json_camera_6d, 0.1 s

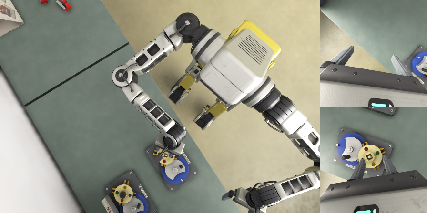R 20 198 1010, -18 46 87, -90 -43 5, 50. L 319 405 951, -21 51 83, -89 -44 5, 110. Base. Camera 1115, 1 -13 -99
{"right": {"position": [0.020, 0.198, 1.010], "rotation": [-0.396, 0.775, -0.493, -0.901, -0.431, 0.046], "gripper": 0.050}, "left": {"position": [0.319, 0.405, 0.951], "rotation": [-0.397, 0.736, -0.548, -0.894, -0.445, 0.051], "gripper": 0.110}, "base": [0.000, 0.000, 0.000]}

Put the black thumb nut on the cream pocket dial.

{"right": {"position": [0.009, 0.160, 1.012], "rotation": [-0.165, 0.885, -0.435, -0.984, -0.176, 0.016], "gripper": 0.050}, "left": {"position": [0.319, 0.405, 0.950], "rotation": [-0.397, 0.736, -0.548, -0.894, -0.445, 0.051], "gripper": 0.110}, "base": [0.000, 0.000, 0.000]}
